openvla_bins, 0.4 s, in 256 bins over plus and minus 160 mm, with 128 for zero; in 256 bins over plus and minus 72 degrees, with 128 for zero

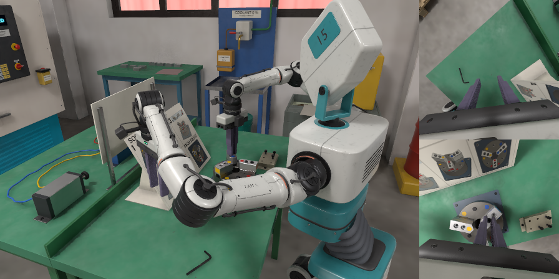R 90 48 1215, 2 91 42, 72 -31 62, 11. L -148 139 884, 2 90 43, -63 -32 71, 50. Base. Camera 697, -2 -91 -42

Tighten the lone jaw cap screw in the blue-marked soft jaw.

128 128 128 131 202 163 0 128 128 128 128 128 128 99 128 128 128
